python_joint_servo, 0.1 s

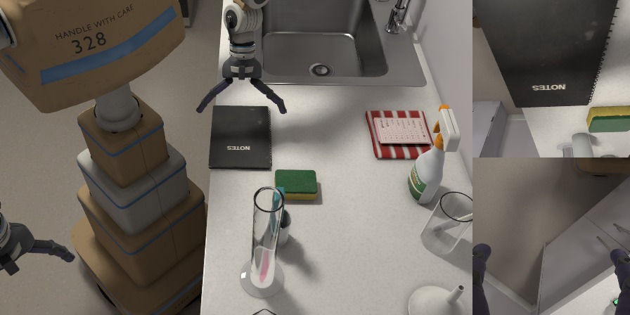R joints 130 1 135 77 54 48 103, 454 -427 1107, 0 0 -100, 0 100 0, 126, tips 0 -74 146, 0 74 147. L joints 100 38 -105 136 -64 -18 49, 333 163 987, 26 -27 -93, 71 70 0, 126, tips 0 102 126, 0 -102 129. Torso joints 568. Camera 913 -405 1805, -46 44 -77, 69 72 0
right.servo_j([2.260, 0.017, 2.354, 1.336, 0.942, 0.834, 1.794])
right.gripper.move(0.126)
right.move_thumb(0.000, -0.074, 0.146)
right.move_index(0.000, 0.074, 0.147)
left.servo_j([1.748, 0.670, -1.832, 2.374, -1.117, -0.317, 0.851])
left.gripper.move(0.126)
left.move_thumb(0.000, 0.102, 0.126)
left.move_index(0.000, -0.102, 0.129)
torso.move(0.568)

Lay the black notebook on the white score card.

right.servo_j([2.260, 0.017, 2.354, 1.335, 0.942, 0.834, 1.795])
left.servo_j([1.668, 0.667, -1.857, 2.335, -1.084, -0.392, 0.788])
left.move_thumb(0.000, 0.096, 0.130)
left.move_index(0.000, -0.093, 0.136)
